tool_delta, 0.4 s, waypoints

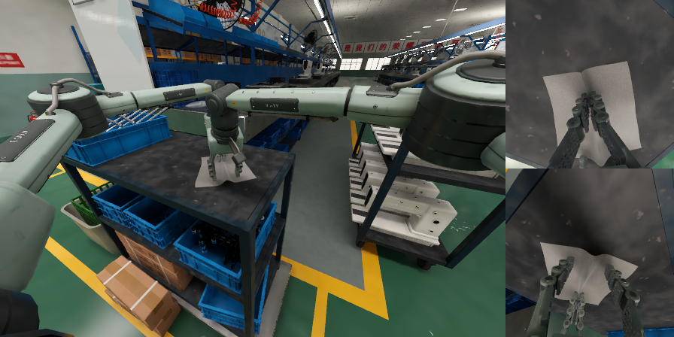R -85 285 453, -11 94 33, -95 0 -31, 62. L -123 297 589, 0 100 0, 95 0 31, 3. Camera 1176, 0 51 86, 100 0 0

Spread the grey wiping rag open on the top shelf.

R503501507500500500500 L500500503500500500503
